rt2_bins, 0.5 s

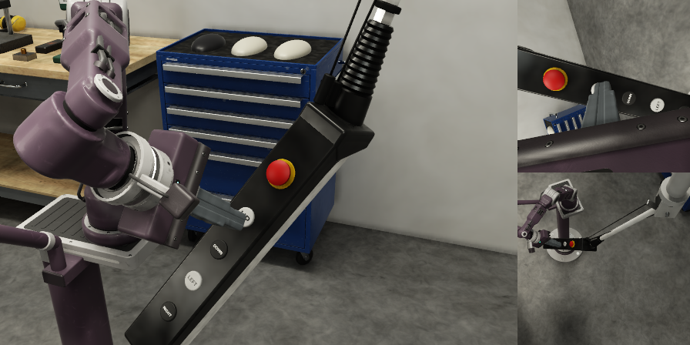R 426 -195 310, 30 70 -65, -7 -66 -74, 0. Camera 656 -703 653, -32 83 -45, 94 35 -1

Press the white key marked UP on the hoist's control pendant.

0 131 146 116 128 128 128 255
